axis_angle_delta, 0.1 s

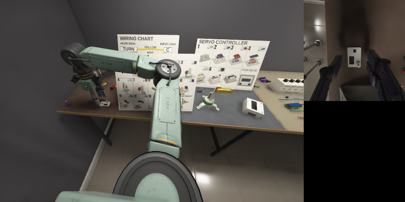R 602 343 58, 0 0 -100, 100 8 0, 50. Base. Camera 234 8 479, 66 7 -75, 10 -99 0

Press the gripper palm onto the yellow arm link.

position: -0.1 0.0 -1.4; rotation: 0.12 0.01 0.99 0.3
base: 0.0 0.0 0.0
